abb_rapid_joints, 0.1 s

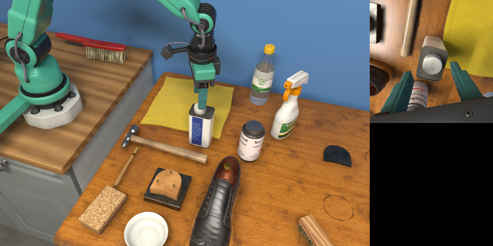R joints -10 24 105 51 164, 443 78 977, 0 0 -100, -44 90 0, 56. Camera 604 -533 1498, -23 67 -70, 95 32 0
MoveAbsJ [-10.0,24.3,104.6,51.1,163.6], vmax, fine, tool0;
g_MoveTo 56.0;

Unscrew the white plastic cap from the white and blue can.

MoveAbsJ [-10.0,25.2,104.8,50.0,163.6], vmax, fine, tool0;
g_MoveTo 53.0;
